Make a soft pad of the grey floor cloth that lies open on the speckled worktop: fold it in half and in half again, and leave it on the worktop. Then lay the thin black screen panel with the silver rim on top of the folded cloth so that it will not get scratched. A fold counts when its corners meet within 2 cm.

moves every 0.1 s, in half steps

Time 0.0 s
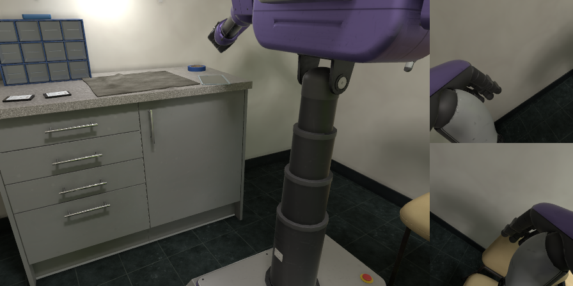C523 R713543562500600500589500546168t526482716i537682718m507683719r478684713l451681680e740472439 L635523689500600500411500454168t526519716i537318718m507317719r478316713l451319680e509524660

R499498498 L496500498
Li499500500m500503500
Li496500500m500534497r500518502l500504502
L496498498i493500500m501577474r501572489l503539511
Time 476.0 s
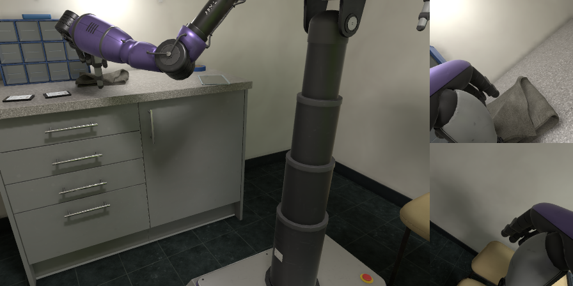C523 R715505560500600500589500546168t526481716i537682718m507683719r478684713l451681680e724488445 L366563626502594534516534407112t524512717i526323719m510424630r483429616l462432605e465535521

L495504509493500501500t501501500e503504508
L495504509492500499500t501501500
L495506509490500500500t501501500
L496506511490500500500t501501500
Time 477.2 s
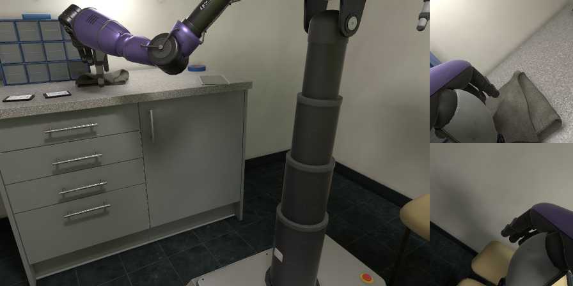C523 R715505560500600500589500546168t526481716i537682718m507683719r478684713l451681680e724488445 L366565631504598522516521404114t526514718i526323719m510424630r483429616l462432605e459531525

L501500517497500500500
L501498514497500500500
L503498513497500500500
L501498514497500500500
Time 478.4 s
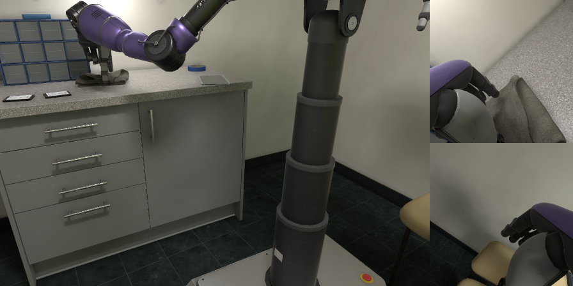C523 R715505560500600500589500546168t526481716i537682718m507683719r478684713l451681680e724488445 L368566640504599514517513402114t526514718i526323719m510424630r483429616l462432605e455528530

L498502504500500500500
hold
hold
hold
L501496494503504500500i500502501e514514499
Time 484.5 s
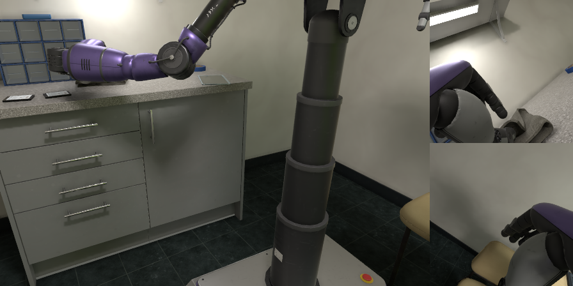C523 R715505560500600500589500546168t526481716i537682718m507683719r478684713l451681680e724488445 L373559626510567573491574433012t526445717i527391719m511424629r483429615l462431604e466536527

hold
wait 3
L496500501
L498500504
L498502504
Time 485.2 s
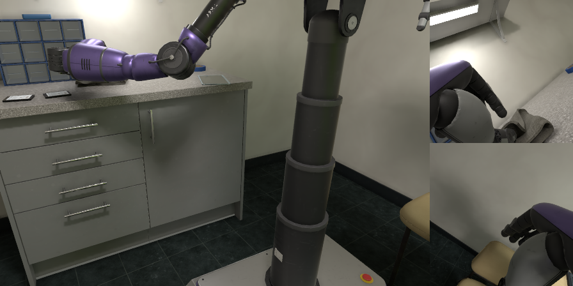C523 R715505560500600500589500546168t526481716i537682718m507683719r478684713l451681680e724488445 L373559627510567573491574433015t526447718i527389719m511423630r483430615l463431604e466537527

L498502504
L495502504502500499500
Lt500497500i500503500
L496502498t501494499i501504499m499500499r500500499l500500499
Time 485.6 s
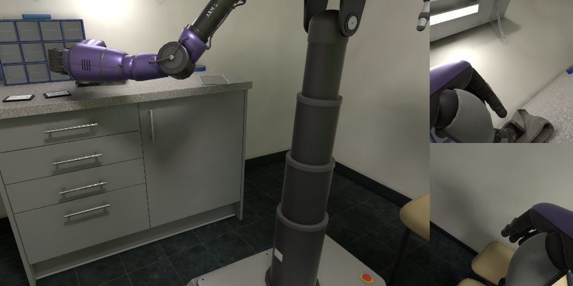C523 R715505560500600500589500546168t526481716i537682718m507683719r478684713l451681680e724488445 L373559628510567574491575434012t526445718i527391719m511423630r483430615l463431604e466537527

L498502497t500496500i500502500m499500500r500500501l500501500
L496504495t500496499i500504499r500500499l501500500
L496506495t501489497i501511497m500500495r500499496l501499496
L496506495t500497500i500503500m500500501r500500501l501500500
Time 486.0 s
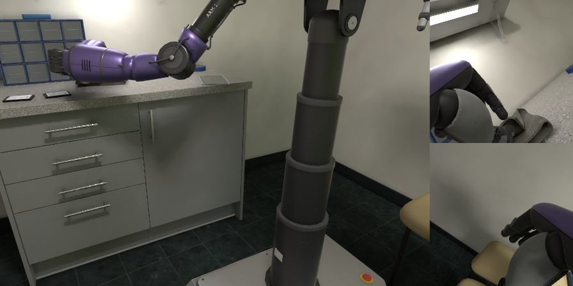C523 R715505560500600500589500546168t526481716i537682718m507683719r478684713l451681680e724488445 L373560627510567574491575434000t527436716i528399717m511423627r483429613l463431602e466537527

L496506495m500500502r500500502
L496506495t499503502i499497502e517512487
L495506494t500498501i500502501l500500501e515508481
L495506494t500496500
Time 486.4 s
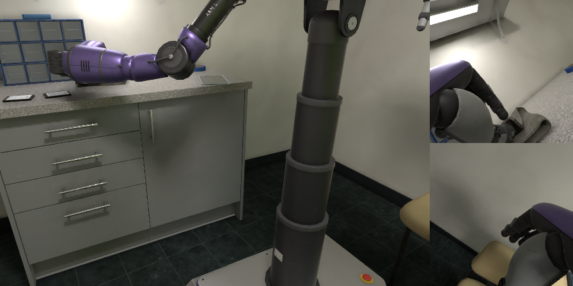C523 R715505560500600500589500546168t526481716i537682718m507683719r478684713l451681680e724488445 L373561626510567574491574434002t526438718i527396719m511424630r483430616l463432604e466536526

L495506494t500495500i500504500
L496506495t500495500i501505500
L496504495t500496500i501505500
L496504495t500496500i501505500
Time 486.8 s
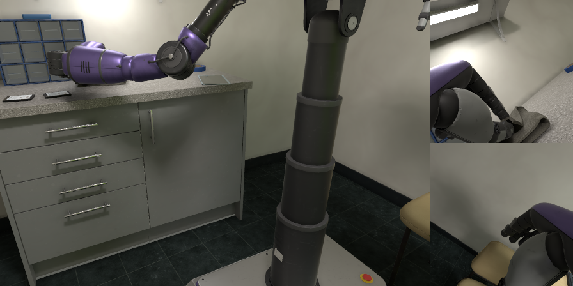C523 R715505560500600500589500546168t526481716i537682718m507683719r478684713l451681680e724488445 L372562625510567574491575434000t527432718i529402720m511424630r483430616l463432604e466536525

Lt500495500i500505500
Li500506500
Lt500493499i501507499
Lt500491497i501509497m500500499r500500499
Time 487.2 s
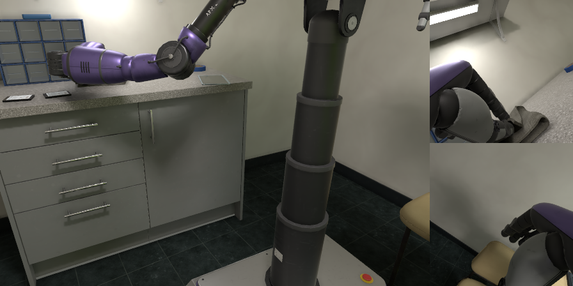C523 R715505560500600500589500546168t526481716i537682718m507683719r478684713l451681680e724488445 L372562625510567574491575434000t526431719i528404721m511424630r483430616l463432604e466536525

Lt502477492i504522492m500500495r500500496l500499496
Lt504466487i506534486m500501494r500500495l501499495
L496502498t505462485i507537484m500501494r500500495
Li506537484m500500494r500500495l501499496
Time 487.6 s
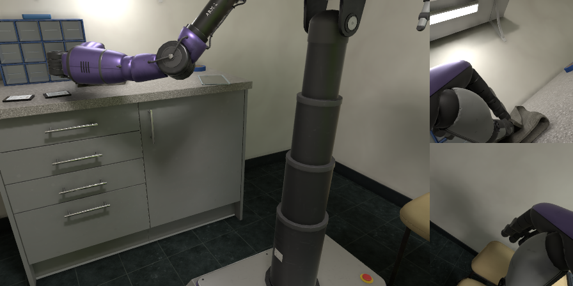C523 R715505560500600500589500546168t526481716i537682718m507683719r478684713l451681680e724488445 L372562625510567574491574434000t526430718i529406720m511424623r483430610l463431600e466536525

Lm500500494r500499495l501499496
Lm500500495r500499495l501499496
Lm500500495r499499495l501499496
Lm501500495r499499495l500499496
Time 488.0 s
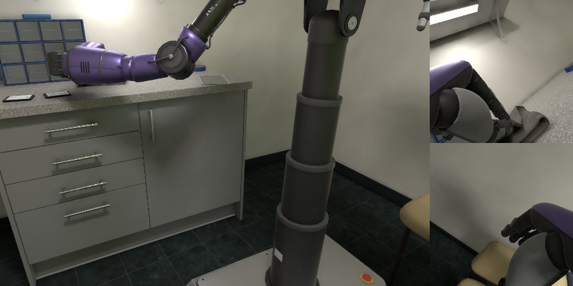C523 R715505560500600500589500546168t526481716i537682718m507683719r478684713l451681680e724488445 L372562625510567574491575434000t526430718i528406720m511424617r483429605l463429595e466536525

L493496498499496496500m501500495r499499495l500499496
L490488497496490488500m500499496r500499496l500499496
L488480494495486481500m500498497r500498497l500499497
L485476494494482476500m500498497r500498498l500499498
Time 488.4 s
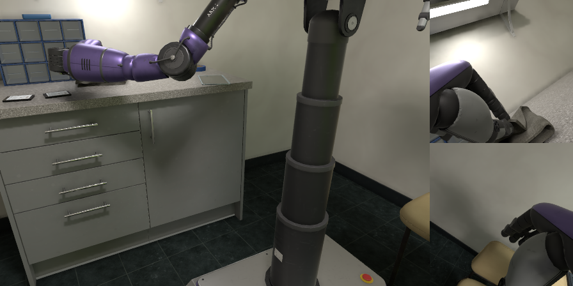C523 R715505560500600500589500546168t526481716i537682718m507683719r478684713l451681680e724488445 L371559624512568572505572431000t526430718i529406720m511422611r483427599l462427589e467537523

L485476494493480475500r499497499
L485474494495478474500m500499499r499497499
L484476495495478474500
L483480498496478475500e536520487
